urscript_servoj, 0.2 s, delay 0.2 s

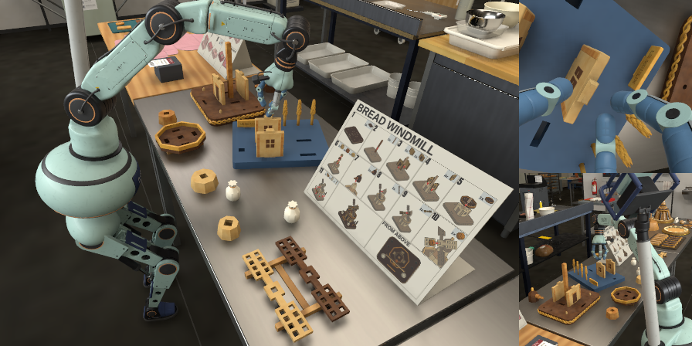R joints 19 34 57 13 98 -102, 510 -129 161, -22 26 -94, 17 96 23, 28, tips 0 -39 146, 12 7 147, -12 7 147. Torso joints 230. Base. Camera 229 -1127 690, 19 77 -61, 97 -24 0
servoj([0.3375, 0.5969, 0.9868, 0.2335, 1.7038, -1.7755])
rq_move(204)
set_thumb([0.000, -0.039, 0.146])
set_index([0.012, 0.007, 0.147])
set_middle([-0.012, 0.007, 0.147])
set_torso([0.230])
set_base([0.000, 0.000, 0.0000])

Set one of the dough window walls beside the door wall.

servoj([0.3373, 0.5968, 0.9939, 0.2335, 1.6971, -1.7770])
rq_move(215)
set_thumb([0.000, -0.034, 0.146])
set_index([0.007, 0.004, 0.147])
set_middle([-0.008, 0.004, 0.147])
